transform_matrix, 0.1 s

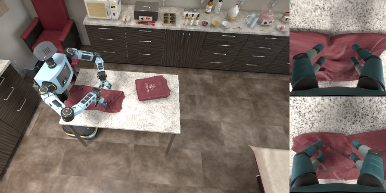R 436 -101 84, -1 0 -100, -100 0 1, 69, tips 18 -43 131, 19 42 131, -19 42 131, -19 -42 131. L 425 103 84, 0 0 -100, 100 0 0, 68, tips 19 42 131, 19 -42 131, -19 -42 131, -19 43 131. Base. Camera 985 -906 1540, -8 56 -83, 99 16 1
right matrix: 0.004 -1.000 -0.005 0.436 -1.000 -0.004 0.002 -0.101 -0.002 0.005 -1.000 0.084; gripper: 0.069; thumb: 0.018 -0.043 0.131; index: 0.019 0.042 0.131; middle: -0.019 0.042 0.131; ring: -0.019 -0.042 0.131
left matrix: 0.004 1.000 -0.005 0.425 1.000 -0.004 0.004 0.103 0.004 -0.005 -1.000 0.084; gripper: 0.068; thumb: 0.019 0.042 0.131; index: 0.019 -0.042 0.131; middle: -0.019 -0.042 0.131; ring: -0.019 0.043 0.131
base: 0.000 0.000 0.000

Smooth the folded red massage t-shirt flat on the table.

right matrix: 0.011 -1.000 0.003 0.481 -1.000 -0.011 -0.001 -0.097 0.001 -0.003 -1.000 0.088; gripper: 0.070; thumb: 0.018 -0.042 0.131
left matrix: 0.014 1.000 0.004 0.472 1.000 -0.014 0.000 0.103 0.000 0.004 -1.000 0.088; thumb: 0.019 0.043 0.131; index: 0.019 -0.043 0.131; middle: -0.019 -0.043 0.131; ring: -0.019 0.042 0.131
